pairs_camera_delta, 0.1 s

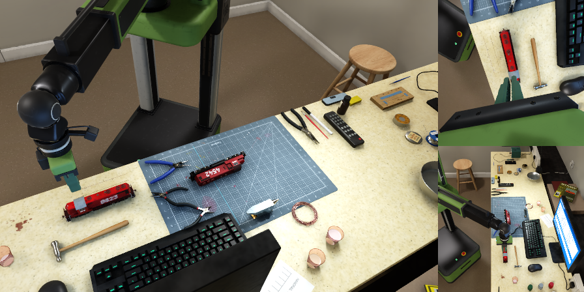R -364 96 834, -7 66 75, 46 69 -56, 6. Camera 829, 7 -66 -75

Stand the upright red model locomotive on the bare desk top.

position x=+5 y=-1 z=+1 rotation rx=+0.1 ry=+0.1 rz=-0.1 grip=+23
